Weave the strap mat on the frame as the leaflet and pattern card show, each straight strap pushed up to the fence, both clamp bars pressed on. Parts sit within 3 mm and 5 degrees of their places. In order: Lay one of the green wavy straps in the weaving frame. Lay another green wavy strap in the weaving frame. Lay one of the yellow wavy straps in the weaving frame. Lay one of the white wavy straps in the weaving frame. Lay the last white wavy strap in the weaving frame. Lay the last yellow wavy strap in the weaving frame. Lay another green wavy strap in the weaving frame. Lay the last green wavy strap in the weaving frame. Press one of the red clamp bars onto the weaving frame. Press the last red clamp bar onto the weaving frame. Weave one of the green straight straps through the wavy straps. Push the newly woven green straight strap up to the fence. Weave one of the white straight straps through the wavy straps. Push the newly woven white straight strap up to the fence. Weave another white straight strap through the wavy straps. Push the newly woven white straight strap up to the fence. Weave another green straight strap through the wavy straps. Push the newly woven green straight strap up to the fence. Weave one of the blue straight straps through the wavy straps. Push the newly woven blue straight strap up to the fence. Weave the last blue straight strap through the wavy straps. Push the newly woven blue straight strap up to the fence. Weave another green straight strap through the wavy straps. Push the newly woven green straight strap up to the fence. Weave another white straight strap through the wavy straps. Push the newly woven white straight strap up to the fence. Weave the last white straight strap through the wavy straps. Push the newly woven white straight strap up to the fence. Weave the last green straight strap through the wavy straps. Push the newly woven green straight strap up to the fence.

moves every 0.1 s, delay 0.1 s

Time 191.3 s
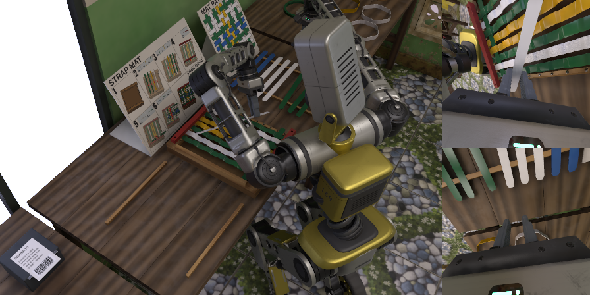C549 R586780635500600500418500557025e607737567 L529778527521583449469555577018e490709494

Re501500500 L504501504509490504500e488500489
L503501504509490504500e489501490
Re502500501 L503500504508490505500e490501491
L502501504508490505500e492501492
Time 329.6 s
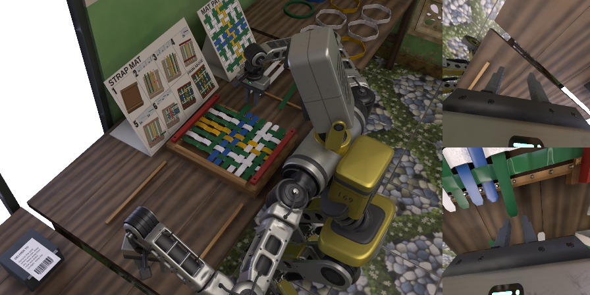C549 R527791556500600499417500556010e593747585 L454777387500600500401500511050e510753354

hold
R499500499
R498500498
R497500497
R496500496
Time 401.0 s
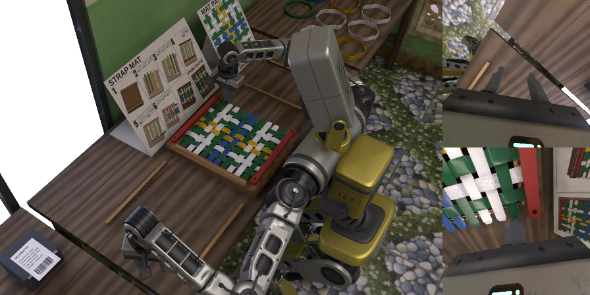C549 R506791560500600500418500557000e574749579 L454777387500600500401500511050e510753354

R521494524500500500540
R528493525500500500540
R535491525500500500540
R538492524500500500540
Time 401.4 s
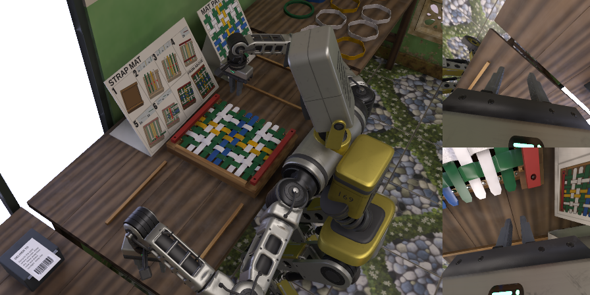C549 R515789570500600500418500557033e584748583 L454777387500600500401500511050e510753354

R539493523499500500538
R540494522
R540493521
R540493520
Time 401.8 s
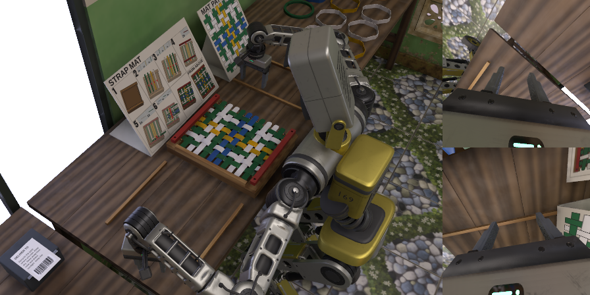C549 R532786580499600500418500557080e602748586 L454777387500600500401500511050e510753354

R540493521
R540493522
R539492523
R538491524
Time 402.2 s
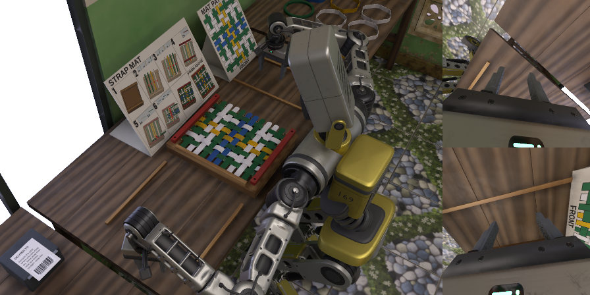C549 R549782590500600500417500556080e619747585 L454777387500600500401500511050e510753354

R538492525
R539493523
R540493521
R535494519
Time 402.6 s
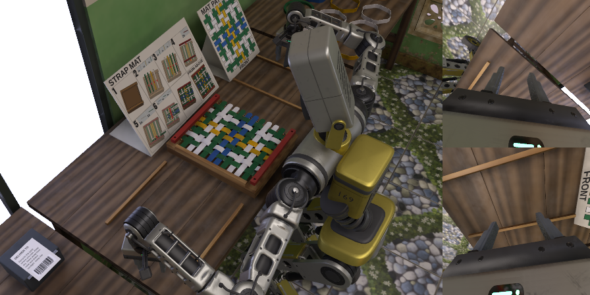C549 R566779600500600499417500556080e632747581 L454777387500600500401500511050e510753354

R529494517
R522495513
R517495510
R509497506
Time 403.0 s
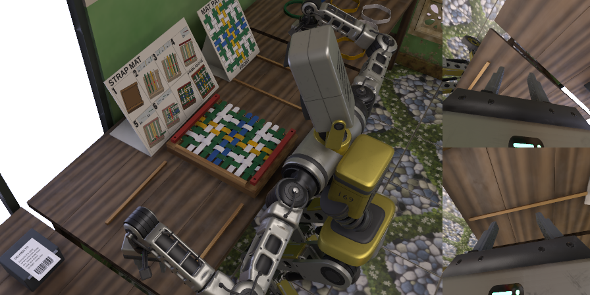C549 R578777607500600499417500556080e640747578 L454777387500600500401500511050e510753354

hold
R500500500500499500500
hold
hold
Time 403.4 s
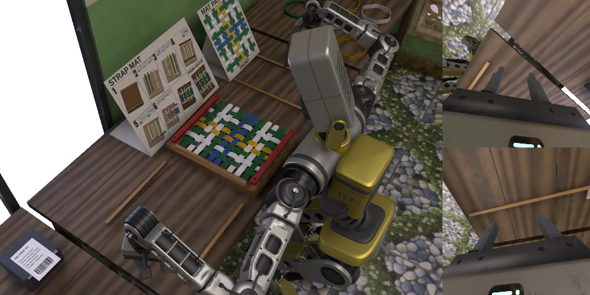C549 R581776609500600499417500556080e641747577 L454777387500600500401500511050e510753354

hold
hold
hold
hold
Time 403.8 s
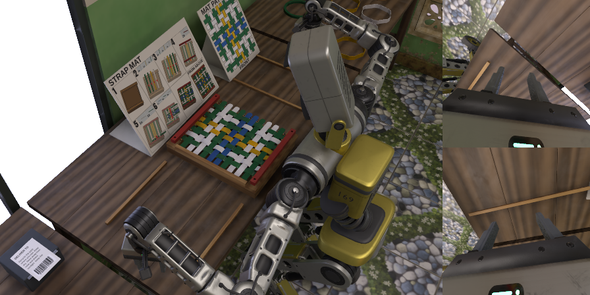C549 R581776609500600499417500556080e641747577 L454777387500600500401500511050e510753354

hold
hold
hold
hold
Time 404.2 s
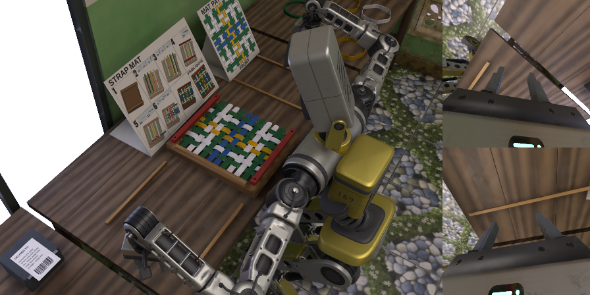C549 R581776609500600499417500556080e641747577 L454777387500600500401500511050e510753354

done
